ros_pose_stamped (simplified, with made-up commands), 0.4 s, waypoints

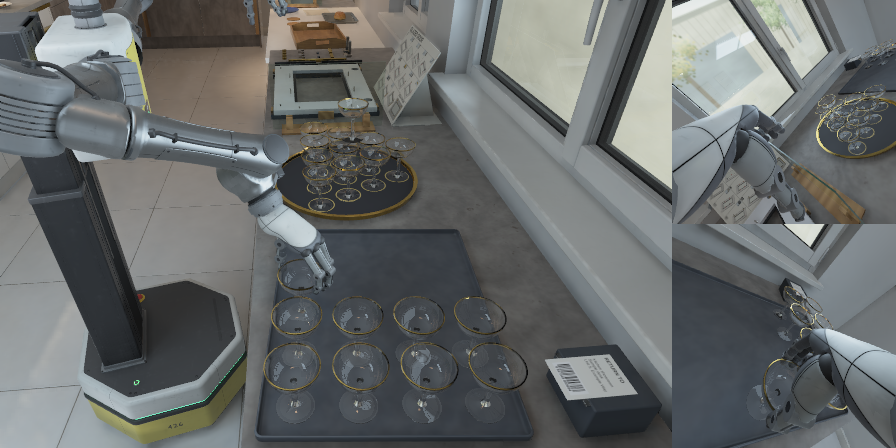R 383 -576 107, 0 0 -100, 64 -77 0, 77, tips 11 4 133, 25 94 135, 7 100 135, -12 96 131. L 517 347 385, 23 -21 -95, -71 63 -31, 104, tips 9 10 133, 25 -112 135, 6 -113 135, -11 -113 131. Base. Camera 227 -1237 704, 26 77 -58, 95 -32 0
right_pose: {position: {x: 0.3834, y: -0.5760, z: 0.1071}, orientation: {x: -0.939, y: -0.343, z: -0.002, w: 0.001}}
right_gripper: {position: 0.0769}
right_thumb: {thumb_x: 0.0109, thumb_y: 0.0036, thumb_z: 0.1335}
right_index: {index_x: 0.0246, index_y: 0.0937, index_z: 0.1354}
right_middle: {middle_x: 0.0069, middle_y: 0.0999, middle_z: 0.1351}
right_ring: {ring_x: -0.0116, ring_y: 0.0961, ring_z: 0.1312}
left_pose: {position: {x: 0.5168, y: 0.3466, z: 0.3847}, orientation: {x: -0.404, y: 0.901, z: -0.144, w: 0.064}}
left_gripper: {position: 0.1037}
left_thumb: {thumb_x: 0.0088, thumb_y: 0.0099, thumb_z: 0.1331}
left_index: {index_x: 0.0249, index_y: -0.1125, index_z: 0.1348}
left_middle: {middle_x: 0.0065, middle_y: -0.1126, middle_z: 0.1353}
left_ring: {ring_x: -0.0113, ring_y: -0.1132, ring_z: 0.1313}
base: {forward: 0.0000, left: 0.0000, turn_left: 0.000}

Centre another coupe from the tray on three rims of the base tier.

right_pose: {position: {x: 0.3834, y: -0.5759, z: 0.1111}, orientation: {x: -0.939, y: -0.343, z: -0.001, w: 0.001}}
right_gripper: {position: 0.0596}
right_thumb: {thumb_x: 0.0113, thumb_y: 0.0177, thumb_z: 0.1336}
right_index: {index_x: 0.0247, index_y: 0.0860, index_z: 0.1354}
right_middle: {middle_x: 0.0063, middle_y: 0.0946, middle_z: 0.1351}
right_ring: {ring_x: -0.0116, ring_y: 0.0934, ring_z: 0.1311}
left_pose: {position: {x: 0.5169, y: 0.3466, z: 0.3846}, orientation: {x: -0.404, y: 0.901, z: -0.144, w: 0.063}}
left_middle: {middle_x: 0.0065, middle_y: -0.1125, middle_z: 0.1353}
base: {forward: 0.0001, left: 0.0001, turn_left: 0.000}
